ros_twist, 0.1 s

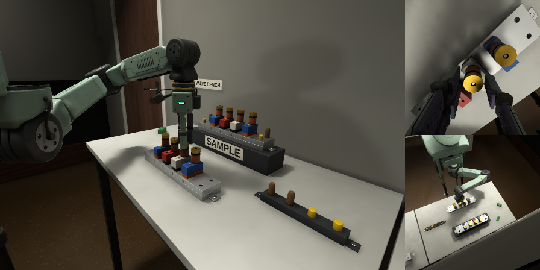R 584 -88 967, 0 0 -100, -70 -71 0, 34. Base. Camera 249 -551 1175, 63 71 -32, 75 -66 1

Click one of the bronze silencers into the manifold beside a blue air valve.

twist: {linear: {x: 0.011, y: -0.030, z: 0.100}, angular: {x: 0.00, y: 0.00, z: 0.00}}
gripper: {position: 0.030}
cmd_vel: {linear: {x: 0.000, y: 0.000}, angular: {z: 0.00}}
